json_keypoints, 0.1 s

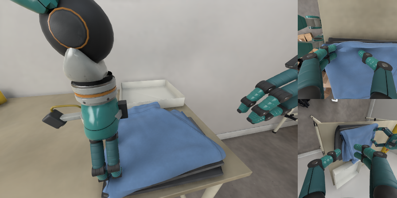R 327 -268 151, 16 57 -80, -12 82 56, 32, tips 0 -25 146, 12 24 147, -12 24 146. L 361 30 59, 0 0 -100, 100 1 0, 54, tips 0 36 145, 12 -35 147, -12 -35 147. Base. Head -11 29. Camera 197 -18 284, 86 -17 -48, -20 -98 0
{"right": {"points": [306.9, -336.4, 247.5, 329.7, -289.3, 136.4, 323.4, -246.6, 165.4], "thumb": [0.0, -25.2, 145.7], "index": [11.5, 23.6, 146.6], "middle": [-11.5, 24.1, 146.4]}, "left": {"points": [361.2, 30.3, 179.1, 398.1, 30.2, 59.1, 324.5, 29.8, 59.0], "thumb": [0.0, 36.1, 145.1], "index": [11.5, -34.8, 146.7], "middle": [-11.5, -34.5, 146.7]}, "base": [0.0, 0.0, 0.000], "head": [-0.201, 0.499]}

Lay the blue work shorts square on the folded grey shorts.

{"right": {"points": [307.1, -336.3, 247.4, 329.8, -289.0, 136.5, 323.6, -246.7, 165.2], "thumb": [0.0, -24.9, 145.6], "index": [11.5, 23.4, 146.6], "middle": [-11.5, 23.7, 146.3]}, "left": {"points": [360.8, 33.9, 177.1, 398.3, 34.5, 57.0, 322.9, 34.0, 57.1], "thumb": [0.0, 36.3, 145.8], "index": [11.5, -36.8, 147.0], "middle": [-11.5, -34.8, 146.5]}, "base": [0.0, 0.1, 0.000], "head": [-0.200, 0.501]}
